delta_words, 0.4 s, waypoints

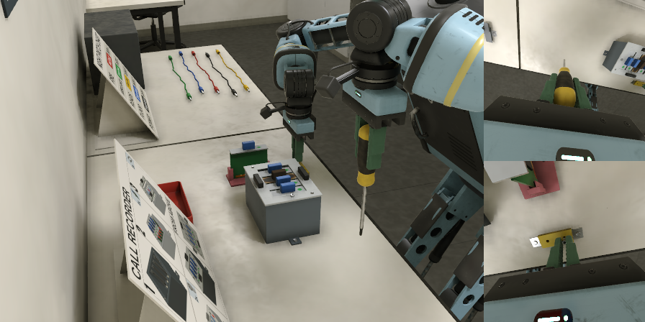R 126 669 1247, 0 100 0, -26 0 97, 8. L 183 390 721, 1 100 0, -26 0 97, 29. Base. Camera 702, -2 48 88, 100 4 0

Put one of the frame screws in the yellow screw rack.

R right 1 down 4 close 2 L right 0 close 29 B500500500
